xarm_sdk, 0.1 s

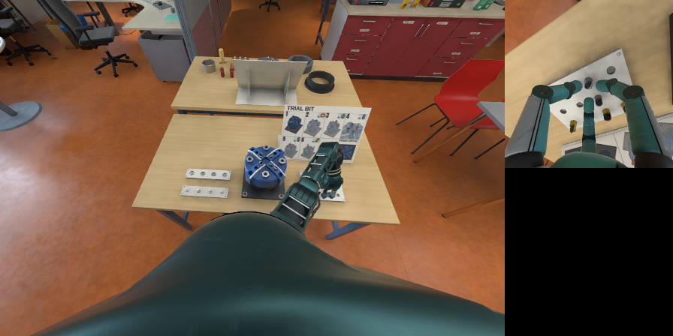R 400 -365 64, 0 0 -100, 92 40 0, 26, tips 0 -21 152, 19 11 152, -19 11 152. Camera 98 -7 807, 53 -5 -85, -9 -100 0
arm.set_servo_cartesian([399.8, -364.8, 64.0, 179.9, -0.2, 113.5])
arm.set_gripper_position(150)
arm.move_thumb(0.0, -20.9, 152.0)
arm.move_index(18.7, 10.8, 152.2)
arm.move_middle(-18.7, 10.8, 152.4)

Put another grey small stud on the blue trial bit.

arm.set_servo_cartesian([400.7, -365.9, 60.9, 179.9, -0.2, 113.5])
arm.set_gripper_position(151)
arm.move_thumb(0.0, -21.0, 151.9)
arm.move_index(18.7, 11.1, 152.2)
arm.move_middle(-18.7, 11.0, 152.3)
